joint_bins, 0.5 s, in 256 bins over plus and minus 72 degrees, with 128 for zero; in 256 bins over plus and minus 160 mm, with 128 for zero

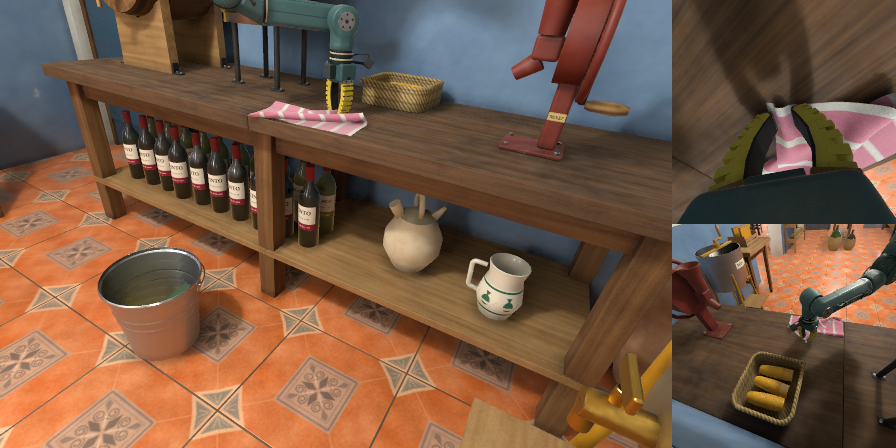R joints -75 -18 21 84 0 -86 -21, 131 262 707, 1 1 -100, 99 11 1, 23. Torso joints 418. Base. Camera 1064 -292 980, -73 45 -51, 49 87 7

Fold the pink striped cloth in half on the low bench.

131 130 128 126 128 128 125 18 128 128 128 128
